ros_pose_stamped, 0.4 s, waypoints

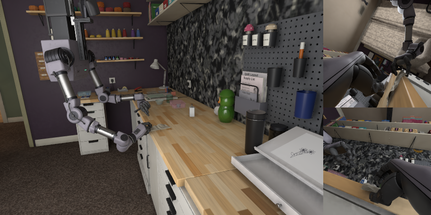R 530 -109 5, 59 72 -35, 38 14 92, 34, tips 15 23 125, 23 71 125, 5 71 125, -11 40 66, -27 38 60. L 513 53 73, 49 -71 -50, 16 64 -75, 19, tips 15 -30 124, 22 -63 126, 5 -64 125, -11 -40 66, -27 -38 59. Base. Camera 660 -1365 495, -2 97 -26, 100 2 -4
right_pose: {position: {x: 0.5301, y: -0.1092, z: 0.0050}, orientation: {x: 0.356, y: 0.742, z: 0.552, w: 0.135}}
right_gripper: {position: 0.0336}
right_thumb: {thumb_x: 0.0151, thumb_y: 0.0227, thumb_z: 0.1246}
right_index: {index_x: 0.0227, index_y: 0.0713, index_z: 0.1252}
right_middle: {middle_x: 0.0050, middle_y: 0.0712, middle_z: 0.1253}
right_ring: {ring_x: -0.0113, ring_y: 0.0399, ring_z: 0.0658}
right_little: {little_x: -0.0270, little_y: 0.0376, little_z: 0.0596}
left_pose: {position: {x: 0.5130, y: 0.0530, z: 0.0732}, orientation: {x: -0.036, y: 0.865, z: -0.423, w: 0.268}}
left_gripper: {position: 0.0185}
left_thumb: {thumb_x: 0.0148, thumb_y: -0.0299, thumb_z: 0.1240}
left_index: {index_x: 0.0219, index_y: -0.0633, index_z: 0.1255}
left_middle: {middle_x: 0.0050, middle_y: -0.0636, middle_z: 0.1252}
left_ring: {ring_x: -0.0113, ring_y: -0.0399, ring_z: 0.0657}
left_little: {little_x: -0.0270, little_y: -0.0376, little_z: 0.0595}
base: {forward: 0.0000, left: 0.0000, turn_left: 0.000}

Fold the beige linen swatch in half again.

right_pose: {position: {x: 0.5299, y: -0.1091, z: 0.0089}, orientation: {x: 0.356, y: 0.742, z: 0.551, w: 0.135}}
right_gripper: {position: 0.0338}
right_thumb: {thumb_x: 0.0151, thumb_y: 0.0225, thumb_z: 0.1246}
right_index: {index_x: 0.0225, index_y: 0.0713, index_z: 0.1251}
right_ring: {ring_x: -0.0115, ring_y: 0.0403, ring_z: 0.0655}
right_little: {little_x: -0.0273, little_y: 0.0373, little_z: 0.0600}
left_pose: {position: {x: 0.5129, y: 0.0530, z: 0.0732}, orientation: {x: -0.036, y: 0.865, z: -0.423, w: 0.268}}
left_gripper: {position: 0.0188}
left_thumb: {thumb_x: 0.0150, thumb_y: -0.0306, thumb_z: 0.1244}
left_index: {index_x: 0.0219, index_y: -0.0633, index_z: 0.1256}
left_middle: {middle_x: 0.0050, middle_y: -0.0639, middle_z: 0.1250}
left_ring: {ring_x: -0.0116, ring_y: -0.0403, ring_z: 0.0654}
left_little: {little_x: -0.0274, little_y: -0.0376, little_z: 0.0591}
base: {forward: 0.0000, left: -0.0003, turn_left: 0.000}
